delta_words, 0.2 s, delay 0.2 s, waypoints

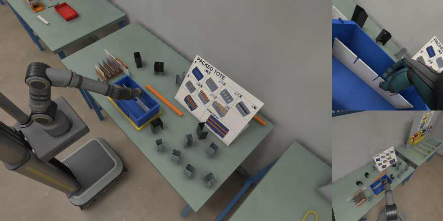R -157 959 673, 2 100 7, 76 -6 65, 12, tips 13 27 105, 18 52 105, 3 51 105. Base. Camera 1031, 0 85 52, 100 0 0

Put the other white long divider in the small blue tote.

R up 12 ccw 1 open 1t500500500i500500500m500501500 B501500500
